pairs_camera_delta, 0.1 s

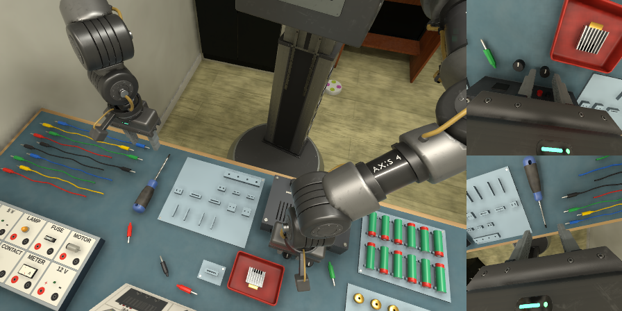R -228 -35 691, 1 53 85, -95 -27 18, 52. L 137 235 654, 1 53 85, -95 -26 18, 34. Base. Camera 719, -2 -53 -85

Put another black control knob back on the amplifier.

L: position x=+0 y=+0 z=+2 | base forward=+0 left=+0 turn_left=+0.0
